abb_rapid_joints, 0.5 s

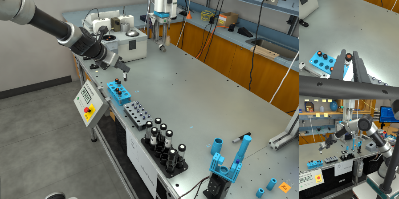R joints -53 37 -19 95 139 -6 61, 617 405 199, 69 26 -68, 35 -94 -1, 18. Torso joints 279. Camera 272 -387 667, 42 69 -60, 86 -50 2
MoveAbsJ [-53.3,36.8,-19.4,94.9,139.4,-6.4,60.8], vmax, fine, tool0;
g_MoveTo 18.3;
Set_torso [278.9];

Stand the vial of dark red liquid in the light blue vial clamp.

MoveAbsJ [-57.6,30.6,-32.8,103.7,138.7,-11.5,71.4], vmax, fine, tool0;
g_MoveTo 9.9;
